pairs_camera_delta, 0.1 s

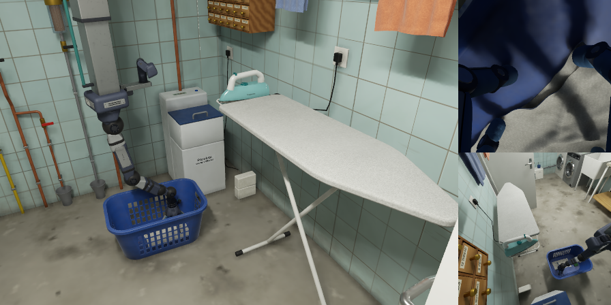R -358 466 2203, 1 88 48, 42 43 -80, 124, tips 0 -33 147, 58 0 147, 0 107 134, -59 0 147. Base. Camera 1466, -2 -88 -47

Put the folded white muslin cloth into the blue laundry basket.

position x=+0 y=+7 z=+3 rotation rx=+0.7 ry=-0.6 rz=+0.1 grip=+1 thumb thumb_x=+0 thumb_y=+0 thumb_z=+0 index index_x=+0 index_y=+0 index_z=+0 middle middle_x=+0 middle_y=+0 middle_z=+0 ring ring_x=+0 ring_y=+0 ring_z=+0
